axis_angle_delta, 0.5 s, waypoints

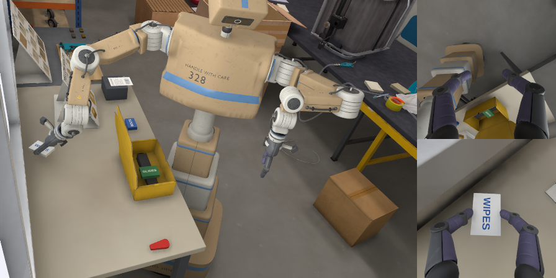R 365 -580 876, -11 -60 -79, -98 19 -1, 47, tips 0 -32 145, 0 32 146. L 316 271 1038, 0 0 -100, 100 -2 0, 59, tips 0 38 146, 0 -37 146. Base. Camera 1370 32 1942, -78 1 -62, -16 96 21

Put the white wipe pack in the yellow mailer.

right position: -4.3 10.6 13.9; rotation: 0.61 -0.27 -0.75 8.4; gripper: 3.3; thumb: 0.0 3.1 -1.1; index: 0.0 -4.4 -2.0
left position: 0.0 0.0 0.0; gripper: 5.9; thumb: 0.0 0.0 0.0; index: 0.0 0.0 0.0
base: 0.0 0.0 0.0
